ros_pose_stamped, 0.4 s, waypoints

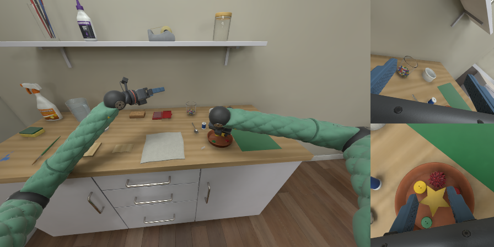R 685 -262 973, 48 -34 -81, -58 -82 0, 48. L 808 92 1177, 66 -75 -7, -65 -62 44, 110. Camera 151 -8 1408, 83 -7 -56, -9 -100 0
right_pose: {position: {x: 0.6850, y: -0.2619, z: 0.9733}, orientation: {x: 0.906, y: -0.287, z: 0.296, w: 0.094}}
right_gripper: {position: 0.0476}
left_pose: {position: {x: 0.8075, y: 0.0918, z: 1.1769}, orientation: {x: 0.718, y: -0.141, z: 0.542, w: 0.412}}
left_gripper: {position: 0.1100}

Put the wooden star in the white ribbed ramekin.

right_pose: {position: {x: 0.8282, y: -0.2859, z: 0.9977}, orientation: {x: 0.923, y: -0.227, z: 0.303, w: 0.075}}
right_gripper: {position: 0.0401}
left_pose: {position: {x: 0.8079, y: 0.0918, z: 1.1765}, orientation: {x: 0.718, y: -0.141, z: 0.543, w: 0.412}}
